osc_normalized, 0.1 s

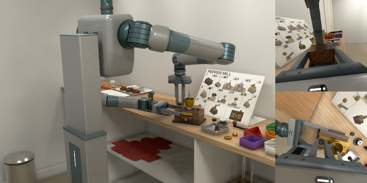R 489 -69 112, 1 0 -100, 51 -86 0, 23. L 492 -79 58, 40 -91 -8, -92 -40 0, 100. Base. Camera -842 -1400 607, 59 78 -22, 79 -61 -3

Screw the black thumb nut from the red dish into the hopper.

[0.000, 0.000, 0.000, -0.002, 0.000, -0.323, 0.84, 0.000, 0.000, 0.000, 0.000, 0.000, 0.000, -0.41, 0.000, 0.000, 0.000]
